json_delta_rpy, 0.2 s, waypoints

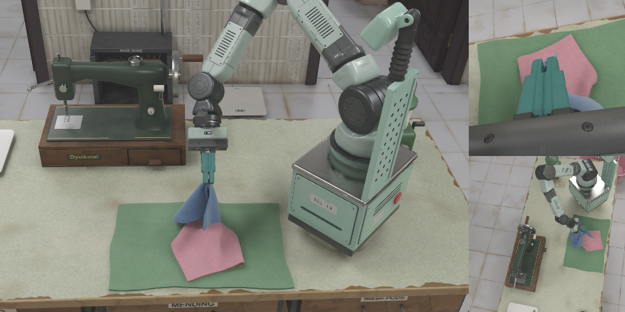R 234 276 1002, -53 52 -66, 70 71 0, 3. Camera -509 1120 1951, 49 -62 -61, -76 -65 5

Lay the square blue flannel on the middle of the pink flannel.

{"arm": {"position": {"x": -18.0, "y": 20.0, "z": -26.0}, "rotation": {"roll": 0.0, "pitch": 0.0, "yaw": -2.5}, "grip": 0.00}}
